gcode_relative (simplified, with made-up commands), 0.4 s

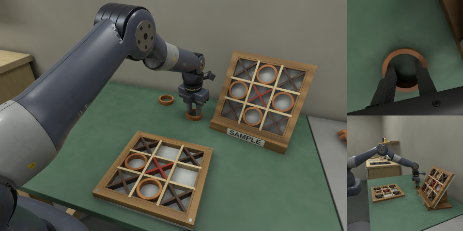R 719 -166 20, 17 -7 -98, -38 -93 0, 31. Base. Camera -3 -308 506, 78 25 -57, 32 -95 2

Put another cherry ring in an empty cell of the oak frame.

G91 G1 X-3.9 Y1.1 Z22.7 A-0.1 B-0.1 C-0.3 S32.7
